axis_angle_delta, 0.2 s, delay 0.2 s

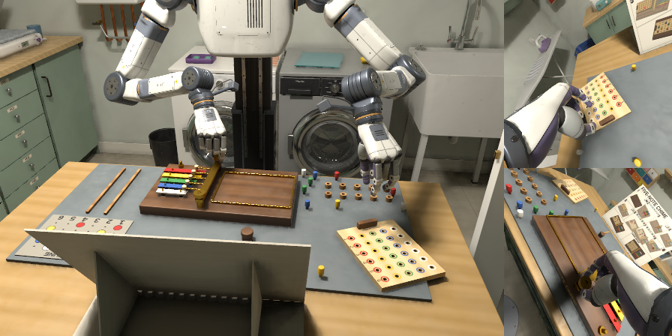R 346 -54 936, 1 0 -100, 88 48 0, 12, tips 10 29 124, 18 67 125, 6 45 69, -10 42 61, -22 41 56. L 561 342 988, 0 0 -100, -91 -41 1, 12, tips 11 -26 124, 21 -72 125, 6 -34 78, -12 -67 121, -18 -33 68. Base. Camera 1418 181 1490, -87 -11 -48, -12 99 -2

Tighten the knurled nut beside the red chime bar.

right position: 0.0 0.0 0.0; gripper: 1.8; thumb: 0.4 -0.5 0.0; index: -0.2 0.4 0.0; middle: 0.0 0.0 0.0; ring: 0.0 0.0 -0.1; little: 0.1 0.0 -0.1
left position: 0.0 0.0 0.0; gripper: 1.2; thumb: 0.0 0.0 0.0; index: 0.0 0.0 0.0; middle: 0.0 0.0 0.0; ring: 0.0 0.0 -0.1; little: 0.0 0.0 0.0
base: 0.0 0.0 0.0
